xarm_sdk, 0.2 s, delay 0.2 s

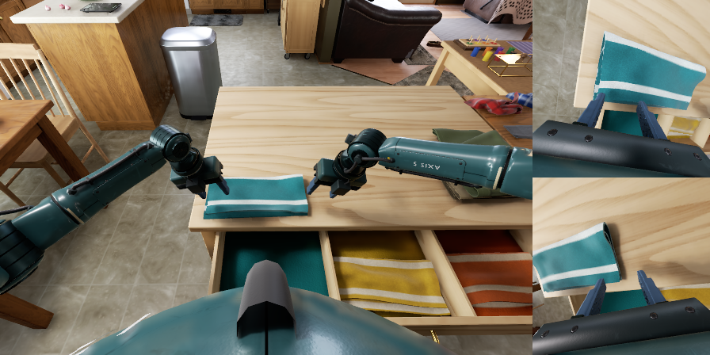R 537 -148 889, 23 25 -94, 1 -97 -25, 56. L 535 139 890, 18 -25 -95, 1 -97 25, 56. Base. Head 0 48. Camera 108 0 1421, 67 0 -74, 0 -100 0
right.set_servo_cartesian([536.9, -148.2, 889.3, -165.0, -13.1, -3.0])
right.set_gripper_position(430)
left.set_servo_cartesian([535.1, 138.9, 890.2, 165.2, -9.6, 3.2])
left.set_gripper_position(435)
base.move(0.0, 0.0, 0.0)
head.move(0.0, 48.0)

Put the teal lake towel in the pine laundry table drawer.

right.set_servo_cartesian([572.2, -117.1, 885.9, -161.8, -14.0, -4.0])
left.set_servo_cartesian([569.2, 176.1, 887.8, 162.1, -11.1, 4.3])
base.move(0.0, -0.2, 0.0)
head.move(0.1, 47.9)
